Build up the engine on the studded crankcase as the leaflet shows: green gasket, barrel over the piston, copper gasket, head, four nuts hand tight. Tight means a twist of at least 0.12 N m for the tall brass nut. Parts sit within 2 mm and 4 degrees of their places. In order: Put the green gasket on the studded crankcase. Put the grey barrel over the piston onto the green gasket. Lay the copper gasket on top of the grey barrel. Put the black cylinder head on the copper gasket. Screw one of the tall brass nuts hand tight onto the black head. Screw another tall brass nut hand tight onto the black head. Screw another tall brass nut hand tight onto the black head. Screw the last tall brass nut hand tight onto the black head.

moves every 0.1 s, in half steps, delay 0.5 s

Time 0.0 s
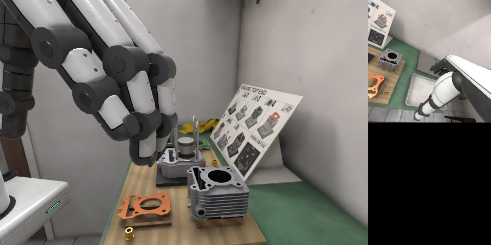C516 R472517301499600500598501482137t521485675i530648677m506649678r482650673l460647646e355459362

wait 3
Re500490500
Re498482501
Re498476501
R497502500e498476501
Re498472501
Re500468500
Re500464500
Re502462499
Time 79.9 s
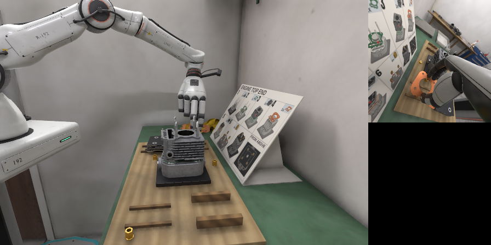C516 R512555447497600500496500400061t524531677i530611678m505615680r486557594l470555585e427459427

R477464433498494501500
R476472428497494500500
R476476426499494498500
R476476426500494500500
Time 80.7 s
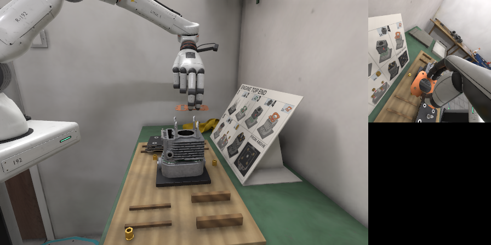C516 R506533428497600500505500400061t524531677i530611678m505615680r486557594l470555585e414438413

R476484426497494500500
R477494433498494501500
R485520455498496501500
R493540480497496500500
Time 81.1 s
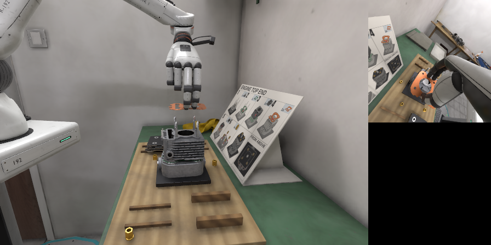C516 R502528411496600500509500400061t524531677i530611678m505615680r486557594l470555585e406430404

R496532495
R497510500
hold
hold
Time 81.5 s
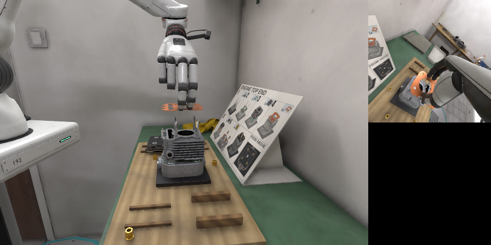C516 R498528398496600500514500401061t524531677i530612678m505615680r486557594l470555585e400425398

R499504498502500499500
R497510500
R497514500
R497516500
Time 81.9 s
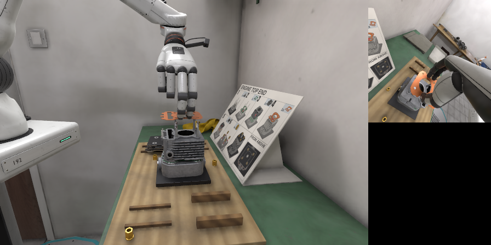C516 R498533397496600498515499401061t524531677i530612678m505615680r486557594l470555585e401426398

R499528498
R499540498
R499540498
R496532498
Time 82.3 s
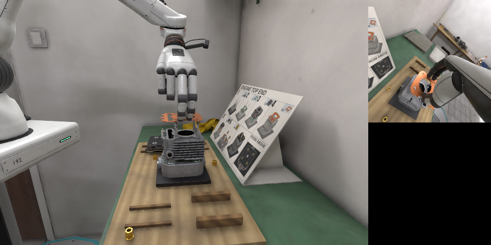C516 R498535397497600499515499401061t524531677i530612678m505615680r486557594l470555585e402426399

R496520498
R496514498
R499506498
hold
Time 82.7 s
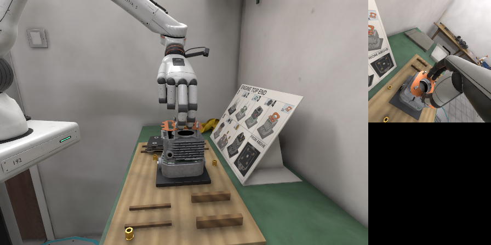C516 R498542397496600499515499401061t523531677i530612678m505615680r486557594l470555585e404427400

hold
Rt500504500i500499500m500497500
Rt500499500i501500500m500499500
Ri500501500m500501500
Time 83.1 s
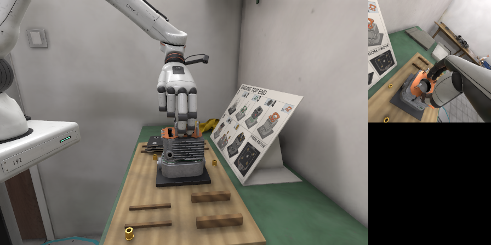C516 R498546397497600499515499401061t523531677i530612678m505615679r486557594l470555585e406429400

Rt500498500i500502500m500502500
Rt500497500i499503500m500503500
Rt500496500i500504500m500504500
Rt499487500i501509500m501510499
Rt499486500i502508500m503511499
Ri503504500m503509499
Rt499495499i502499499m503500499
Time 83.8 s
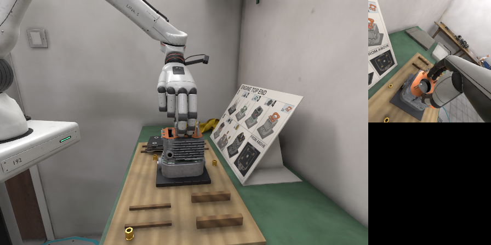C516 R498546397497600499515499401064t523530677i530613678m505616679r486557594l470555585e406429400

Ri502497500m502495500
Rt499499500m501493500
Rm500494500
hold
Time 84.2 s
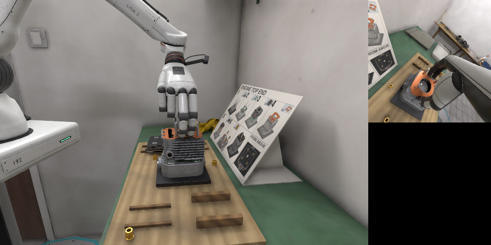C516 R498547397497600499515499401086t522517677i531622678m507627678r486557594l470555585e406429400

hold
hold
R497470497t500498500i500503500m500502500
R496442501500502497500t500492500i500508500m500508500
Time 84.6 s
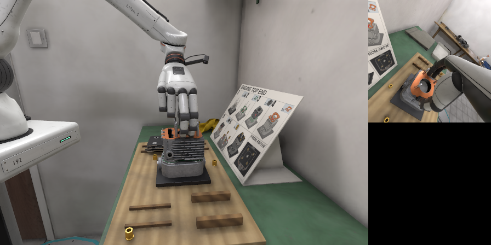C516 R498547397497600499515499401086t521514677i534619678m509622678r486557594l470555585e406429400

R486426520t500486500i500513500m500513500
R474428543500504500500t500483500i500516500m500516500
R462450569500504500500t500484500i500515500m500515500
R453476590500504500500
R446490598501506502500
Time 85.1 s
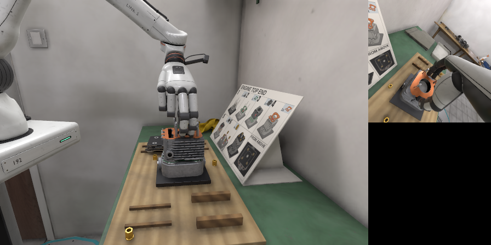C516 R498544397497600499515499401085t521514677i534619678m509620678r486557594l470555585e405428400

R446492600501506502500
R446492600501504502500
R446496598501504502500
R453522584503504500500
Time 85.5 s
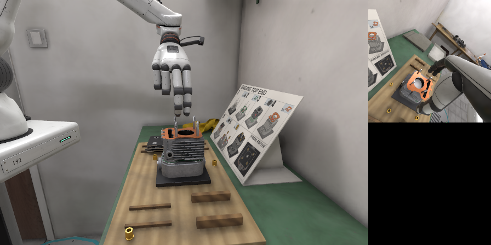C516 R493530406499600499512499401122t521495677i534638678m509638678r486557594l470555585e398425401

R462554569503504500500
R477584541501504502500
R490604516501504502500
R496610501504504502500
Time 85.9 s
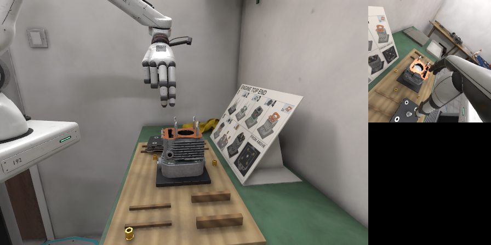C516 R481528431500600498508498400130t521491677i534642678m509642678r486557594l470555585e395426409

R497604497
R497588497503502500500
R497566497502502499500
R497536497502502499500
